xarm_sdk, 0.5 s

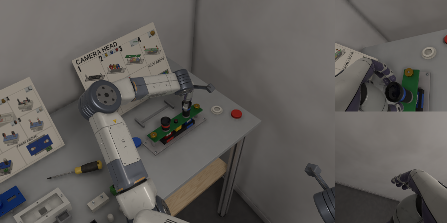R 519 42 275, 0 0 -100, 100 0 0, 96, tips 15 -12 123, 21 106 124, 4 106 125, -13 107 122, -28 104 102. L 353 711 134, -1 0 -100, -47 -88 0, 43, tips 15 -18 124, 24 -76 126, 7 -76 126, -10 -40 66, -21 -39 59. Base. Camera -17 -206 1097, 21 67 -72, 95 -30 0
right.set_servo_cartesian([518.8, 42.0, 274.6, 180.0, 0.0, 89.9])
right.set_gripper_position(850)
right.move_thumb(15.0, -11.9, 123.1)
right.move_index(21.1, 105.6, 124.2)
right.move_middle(4.0, 106.2, 125.3)
right.move_ring(-12.5, 106.7, 121.6)
right.move_little(-28.1, 104.4, 102.2)
left.set_servo_cartesian([352.6, 711.2, 133.6, 179.8, 0.5, -27.8])
left.set_gripper_position(383)
left.move_thumb(15.4, -17.5, 124.4)
left.move_index(23.9, -75.9, 125.5)
left.move_middle(6.7, -75.7, 125.6)
left.move_ring(-9.5, -40.2, 65.6)
left.move_little(-21.2, -39.1, 59.3)
base.move(0.0, 0.0, 0.0)

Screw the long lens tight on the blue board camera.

right.set_servo_cartesian([519.2, 42.1, 274.3, 180.0, 0.0, 90.0])
left.set_servo_cartesian([353.2, 711.6, 133.9, 180.1, 0.4, 34.2])
left.move_thumb(15.2, -17.6, 124.4)
left.move_index(23.9, -76.2, 125.5)
left.move_middle(6.7, -75.6, 125.7)
left.move_ring(-9.5, -40.2, 65.8)
left.move_little(-20.9, -39.0, 59.7)
base.move(-0.1, -0.1, 0.0)
